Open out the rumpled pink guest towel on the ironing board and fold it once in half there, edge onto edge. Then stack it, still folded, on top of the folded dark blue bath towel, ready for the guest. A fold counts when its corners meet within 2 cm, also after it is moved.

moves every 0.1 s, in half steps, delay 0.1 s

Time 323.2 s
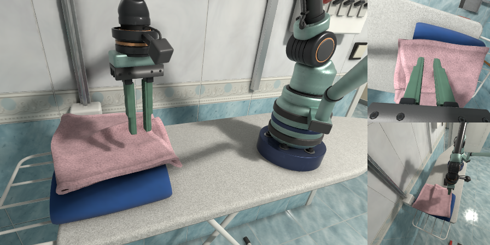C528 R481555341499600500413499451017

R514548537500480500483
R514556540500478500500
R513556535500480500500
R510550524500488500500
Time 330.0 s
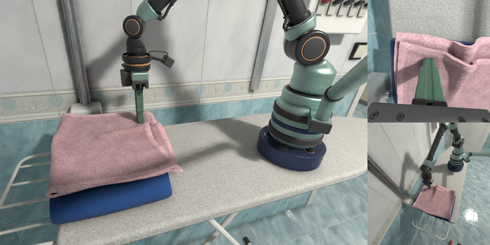C528 R473573385500600500533500405000

R493504516
R493502516
R493502516
R494502514
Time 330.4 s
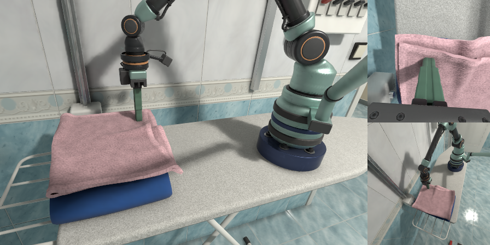C528 R471573388500600500533500406000

R497502508
hold
hold
R499476501
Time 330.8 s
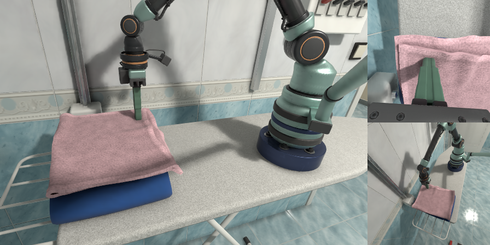C528 R471573389500600500533500405000

R499452501
R500458503500496500500
R500478503500488500510
R501492504500476500507
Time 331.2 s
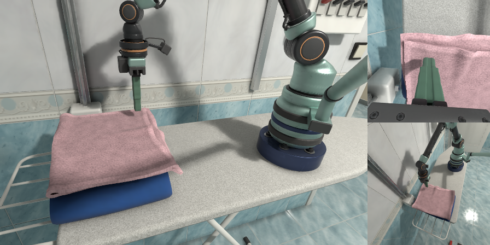C528 R471566389500600500536500407000

R503496506500464500509
R503498508500450500500
R503498511500436500505
R503498514500424500500
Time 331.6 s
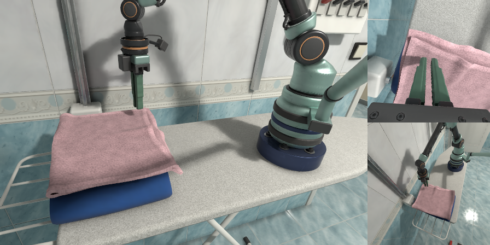C528 R471565391499600500567500426014

R506498517500412500508
R506498520500398500500
R506498520500390500505
R504500518499398499500
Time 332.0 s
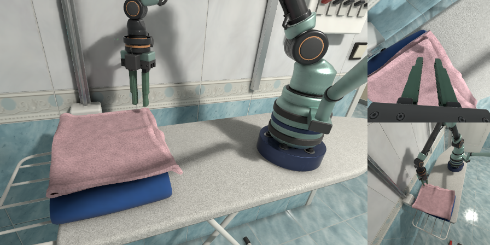C528 R472564395500600500599501490027

R504500516500416500500
R503500508500452500500
R500500503500484500500
hold
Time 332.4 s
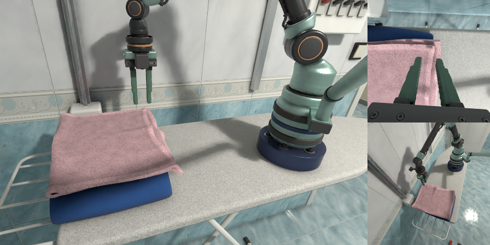C528 R473564397500600500596500529027

hold
R501522504
R501542510
R501542507
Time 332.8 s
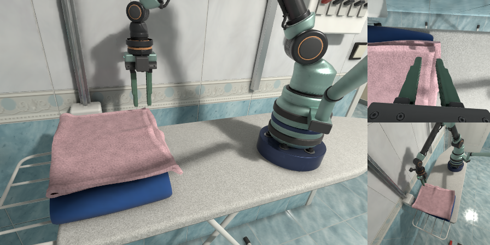C528 R473569398500600500596500529027

R500530503
R500514500
R500504500
hold
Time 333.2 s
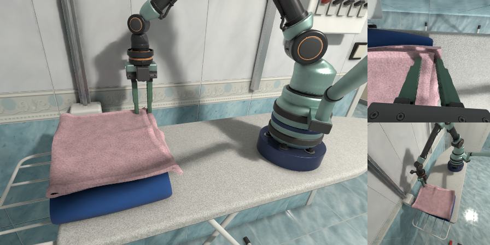C528 R473573399500600500596500529027

hold
hold
R500502500
hold
hold
R500500500500500500487
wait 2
R500502500500500500497
hold
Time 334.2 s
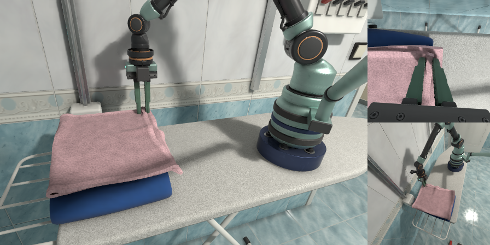C528 R473573399500600500596500529014

hold
R501502499500500500494
R500502500500500500494
hold
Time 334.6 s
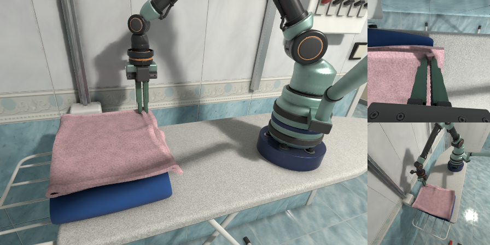C528 R473573399499600500596501529005

hold
hold
hold
hold
hold
hold
R501502501
hold
hold
R501502499
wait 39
R503494503500500497500
R504486507
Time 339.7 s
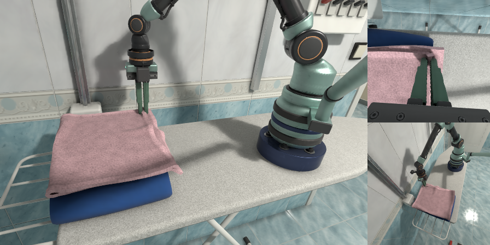C528 R473573399500600500596500529005

R504488510
R506496511
R506506511
R504512507
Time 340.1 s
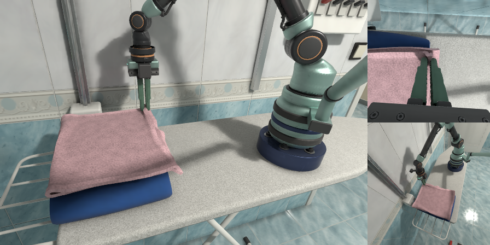C528 R474572401500600500596500529005

R501510504
hold
R501500501
hold
R500502500499500499518
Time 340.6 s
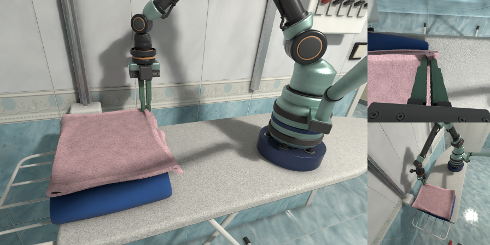C528 R475573402500600500596500529005

R500502500
R500500500500498500500
hold
R500500500500500500500
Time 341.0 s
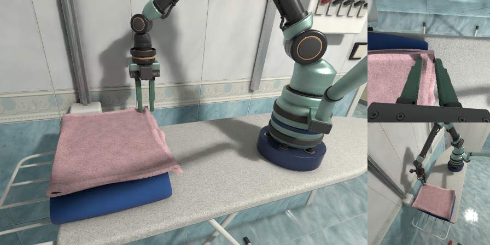C528 R475573402501600500595499530023

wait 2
R499474499
R499450499
R500448497500502500500
R501460496500506500500
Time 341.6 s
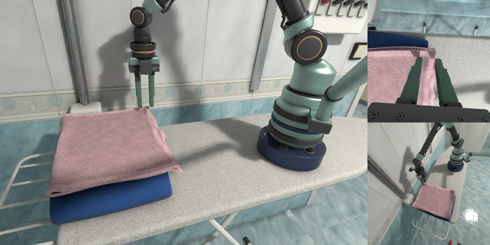C528 R475566402501600500596499529023

R503470492500516500500
R504478484500524500500
R508482475500536500500
R510482467500546500500
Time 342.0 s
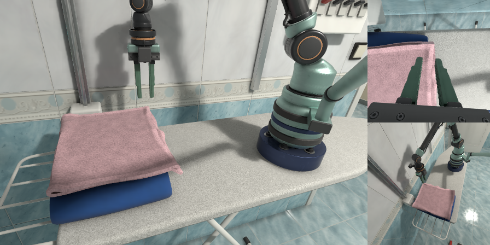C528 R475560399500600500599500516023

R510484462501556499500
R513488456501564499503
R514488449500576500500
R517490441501586501500
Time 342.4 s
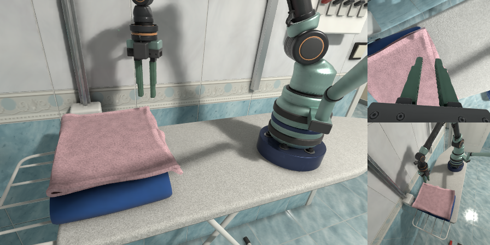C528 R478557390500600500596500471025

R518494436500592500500
R518496433500598500500
R517498441500588500500
R513498450500572500500
